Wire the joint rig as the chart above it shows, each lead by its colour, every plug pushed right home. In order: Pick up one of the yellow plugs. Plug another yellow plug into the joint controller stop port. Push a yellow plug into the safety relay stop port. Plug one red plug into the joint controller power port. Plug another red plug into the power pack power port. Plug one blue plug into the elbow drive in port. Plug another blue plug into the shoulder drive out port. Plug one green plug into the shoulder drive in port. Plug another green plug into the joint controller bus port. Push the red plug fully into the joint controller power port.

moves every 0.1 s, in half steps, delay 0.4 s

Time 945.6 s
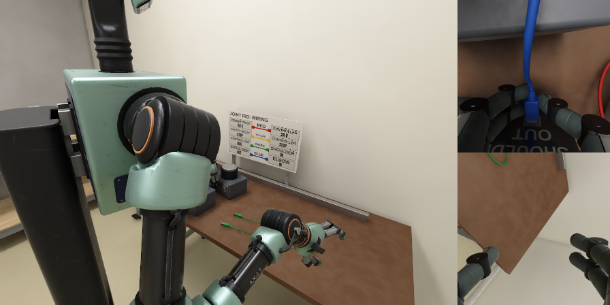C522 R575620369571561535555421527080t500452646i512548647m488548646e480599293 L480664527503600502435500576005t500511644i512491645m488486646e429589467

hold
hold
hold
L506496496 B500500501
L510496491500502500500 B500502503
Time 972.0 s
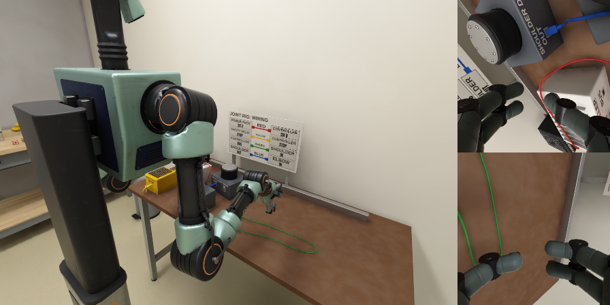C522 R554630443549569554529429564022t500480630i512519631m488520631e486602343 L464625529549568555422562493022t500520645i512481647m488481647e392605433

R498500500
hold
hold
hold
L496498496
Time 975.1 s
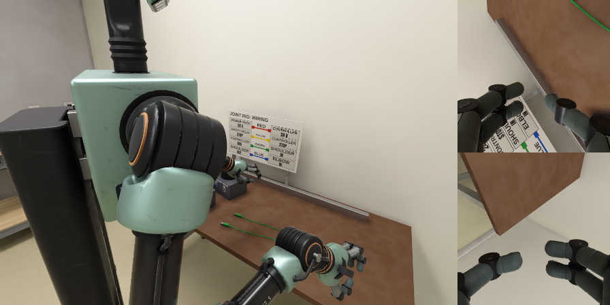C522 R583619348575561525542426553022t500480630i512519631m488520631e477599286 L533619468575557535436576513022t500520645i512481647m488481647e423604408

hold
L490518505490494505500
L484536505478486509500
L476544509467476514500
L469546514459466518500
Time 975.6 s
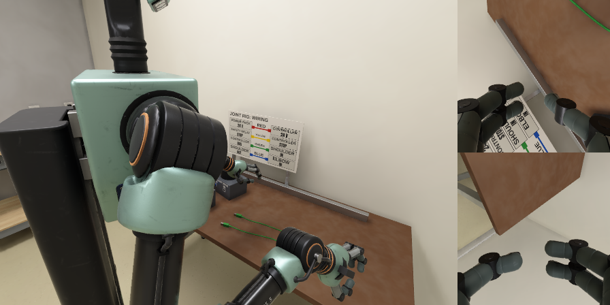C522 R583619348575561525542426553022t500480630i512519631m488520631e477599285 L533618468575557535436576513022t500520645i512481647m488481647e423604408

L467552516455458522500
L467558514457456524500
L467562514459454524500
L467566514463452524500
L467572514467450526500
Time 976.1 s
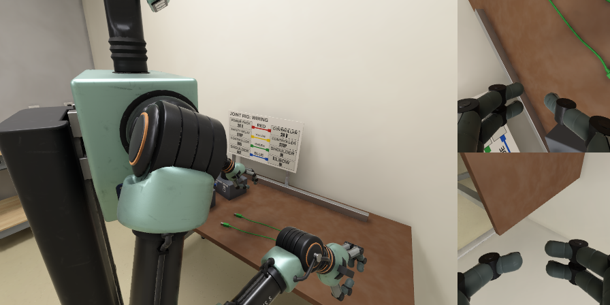C522 R583619348575561525542426553022t500480630i512519631m488520631e477599285 L528628470562571532429569485022t500520645i512481647m488481647e424605413

L469574514473450527500
L473576511479456527500
L476574509483464523500
L484562505491478515500
L492548502496488506500
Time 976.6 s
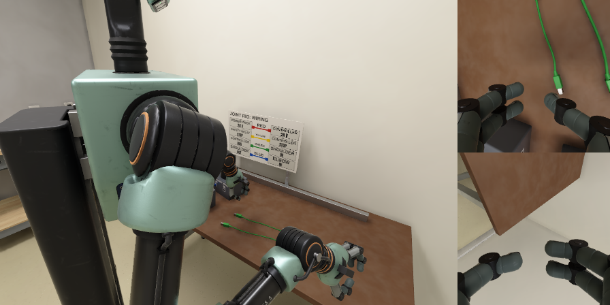C522 R583619348575561525542426553022t500480630i512519631m488520631e477599285 L519647474531592522436538433022t500520645i512481647m488481647e432605424

L496526500
hold
hold
hold
L507502490502498498500t500496500i500504500m500504500
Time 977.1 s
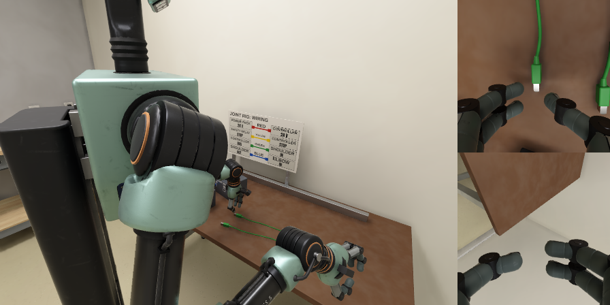C522 R583619348575561525542426553022t500480630i512519631m488520631e477599285 L513666476508598516453518413022t500520645i512481647m488481647e439604428

L515506481506494498500i500505500m500505500
L515508479508492496500t500496500
L511510483508494496500t500497499i500503499m500502499
L505512490506496498500t500498500i500501500m500501500
L504512494t500498499i500502499m500502499
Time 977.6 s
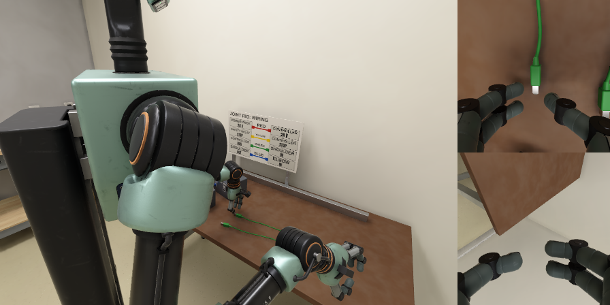C522 R583619348575561525542426553022t500480630i512519631m488520631e477599285 L514667475509598516454519413021t500520645i512482647m488482647e439604428

L500516498t500497499i500503499m500503499
L498520500t500501500i500499500m500499500
L500512504t500499500i500501500m500501500
L500508506t500498500i500500501
L503508510m500500501
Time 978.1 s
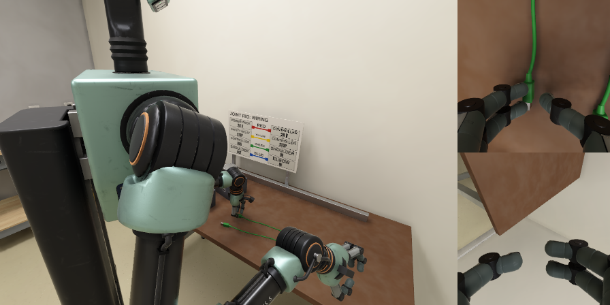C522 R583619348575561525542426553022t500480630i512519631m488520631e477599285 L517670472510597522459524412011t500515645i512486646m488486646e441604422

L503508512i500499501
L503510512t500503501i500494503m500495503
L503512512i500493503m500493503
L500514508i500492504m500492504
L500510506i500496502m500496502
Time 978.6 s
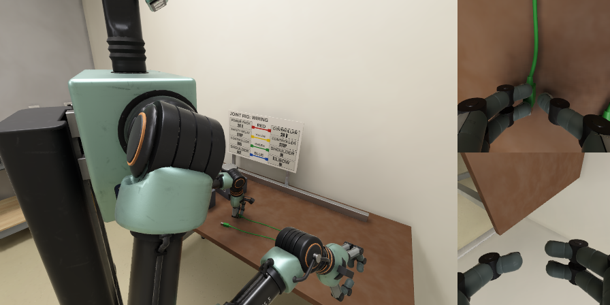C522 R583619347575561525542426553022t500480630i512519631m488520631e477599285 L518672473511597522459525412004t500512644i512491644m488491644e442604423

L498506502
Li500501500m500501500
Lt500501501i500503499m500503499
hold
Lt500502501m500503498
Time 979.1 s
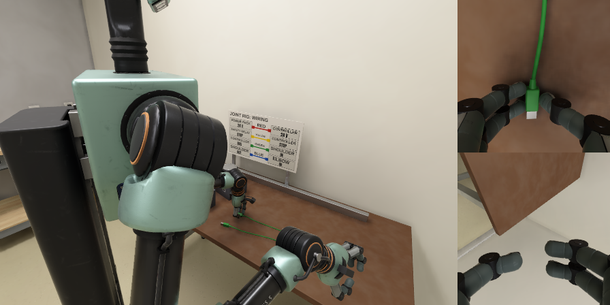C522 R583619348575561525542426553022t500480630i512519631m488520631e477599285 L519674476510597522459524412014t500514645i512483648m488483648e444604425

Lt500502501i500503498
Lm500503498
Lt500501501i500503499
Lt500497499i500504499m500504499
L496502500498500500500
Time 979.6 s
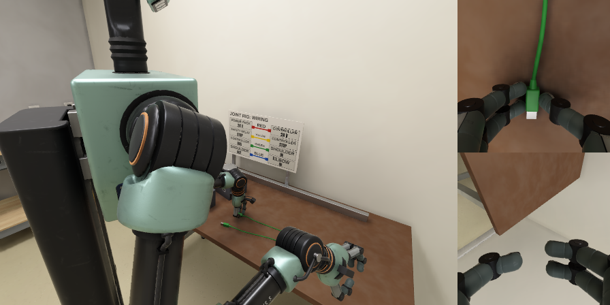C522 R583619348575561525542426553022t500480630i512519631m488520631e477599285 L519674476510597522459524412013t500514645i512484648m488484647e444604426

L498504500490500505500
L498504502480500509500t500497499
L498504504475500511500
L498504504475500511500
L498504504480500509500
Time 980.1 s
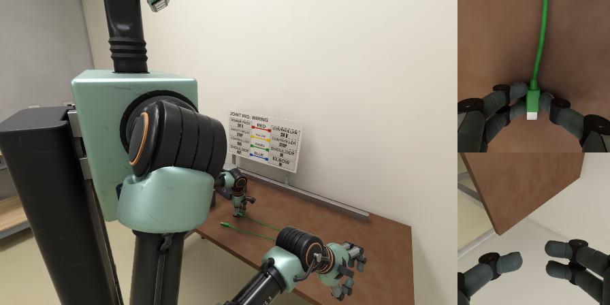C522 R583619348575561525542426553022t500480630i512519631m488520631e477599285 L519674476510597521459524412012t500514645i512485647m488485647e444604426

L498504502488500507500
L498504500494500502500
hold
L496504498
hold
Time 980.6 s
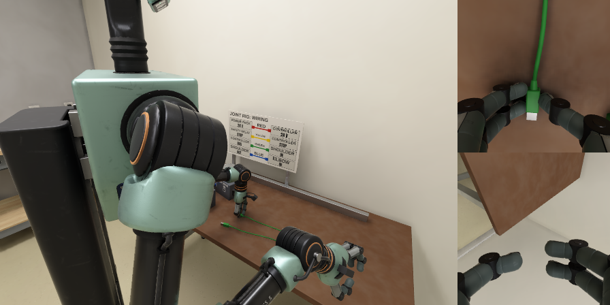C522 R583619348575561525542426553022t500480630i512519631m488520631e477599285 L519674476501600502458503409011t500514644i512485647m488485647e451601436

Lt500495498i500504499m500505499
L496500498t500486494i500511496m500511496
L496496498t500477488i500518492m500519492
L498486500t500473485i500522490m500522490
L498474500
L498468498t500475486
L498468498
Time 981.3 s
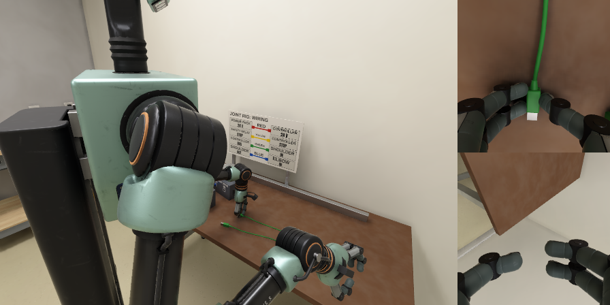C522 R583619348575561525542426553022t500480630i512519631m488520631e477599285 L519674476500600500458500409010t500513644i512486646m488486646e452600437

L498478500
hold
hold
L496496502500518500500
L494492504500538500500
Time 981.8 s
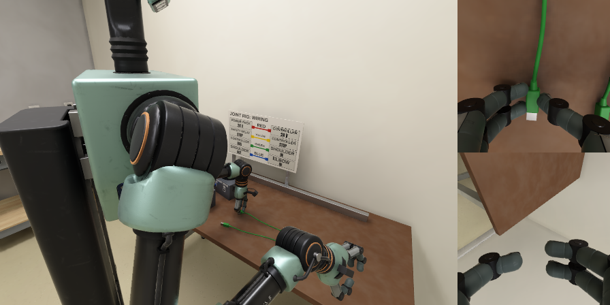C522 R583619348575561525542426553022t500480630i512519631m488520631e477599285 L519668476500600500458500409009t500512644i512486646m488486646e451601437

L490490509500552500500
L489490511500564498500
L489490513500568498500
L489490515500570498500
L487490517500570498500
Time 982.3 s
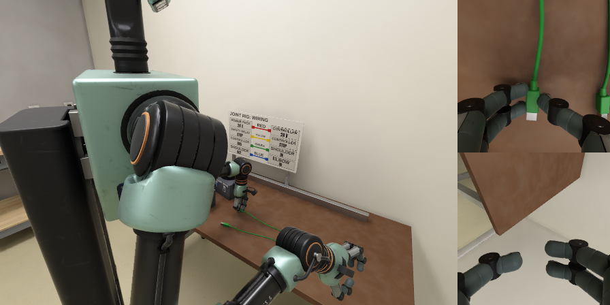C522 R583619348575561525542426553022t500480630i512519631m488520631e477599285 L519667477500600500446500416009t500512644i512486646m488486646e450601437

L485492517502570498500
L485492517502572498500
L483492517500570498500
L481492521500568498500
L481494523500570498500
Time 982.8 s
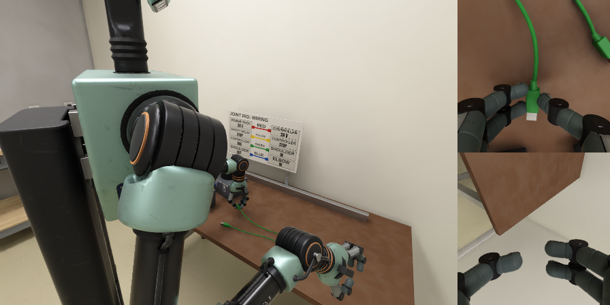C522 R583619348575561525542426553022t500480630i512519631m488520631e477599285 L517665480501600499409501459008t500512644i512486646m488486646e447600440

L479494527500570498500
L474494533500566498500
L464496544502564498500
L457498552502556498500
L457498554500532500500
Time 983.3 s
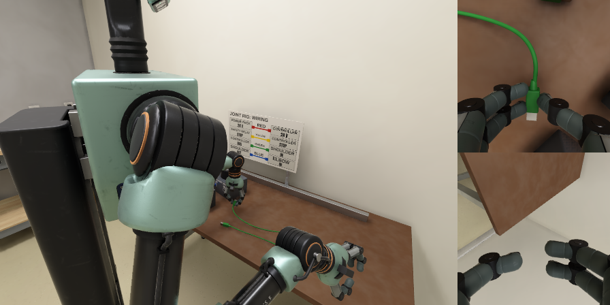C522 R583619348575561525542426553022t500480630i512519631m488520631e477599285 L512663486503600498405503530008t500512644i512486646m488486646e443600445

L457500552500512500500
L462502544
L468502536
L470502534
L472502530
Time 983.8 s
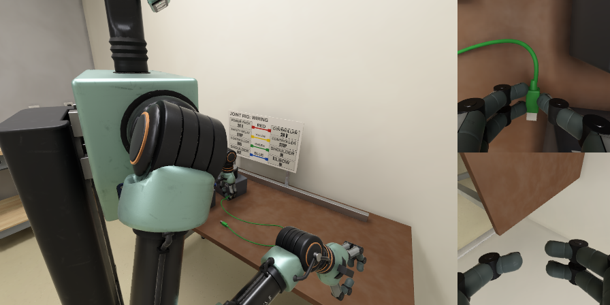C522 R583619348575561525542426553022t500480630i512519631m488520631e477599285 L503663499503600497432504573008t500512644i512486646m488486646e436597455

L477500523
L483500515
L490500509
hold
hold
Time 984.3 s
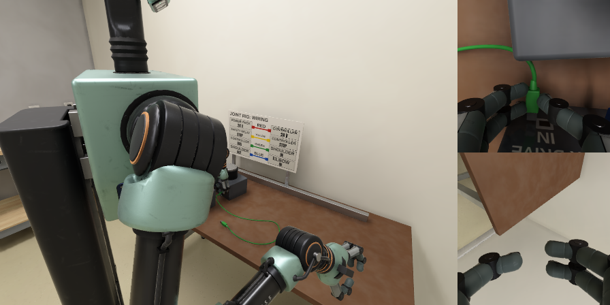C522 R583619348575561525542426553022t500480630i512519631m488520631e477599285 L494664510503600497432504574008t500512644i512486646m488486646e431593462

Lm500523489
hold
L500496500498502500500
L504496502
L506496502
L504498502498500500500
